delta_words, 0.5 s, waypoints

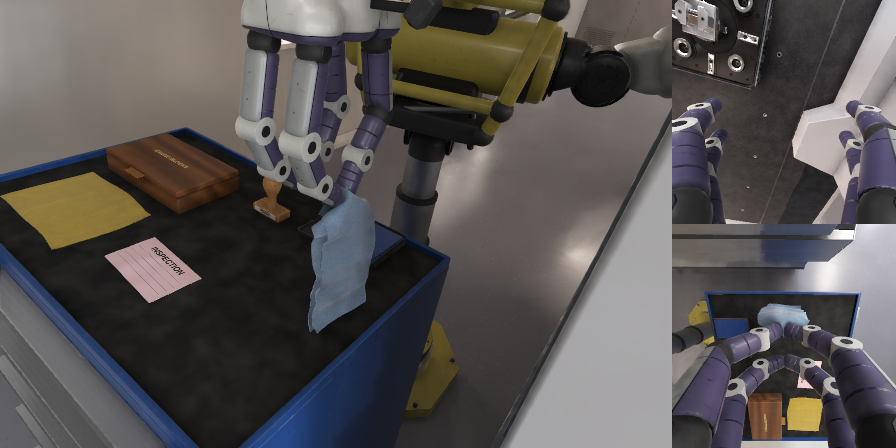R 3 228 449, 5 100 -4, -61 0 -79, 0, tips 29 -14 232, 29 12 231, -29 9 231, -29 -10 231. L 902 283 401, 0 100 0, -91 0 41, 202, tips 29 117 235, 29 -117 234, -29 -117 234, -29 117 234. Camera 417, 6 54 84, 99 -10 0

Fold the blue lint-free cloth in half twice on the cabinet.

R right 18 up 11 near 15 tipnear 1 tipright 2 close 1t500520491i500472486m500473487r500527486 L right 0
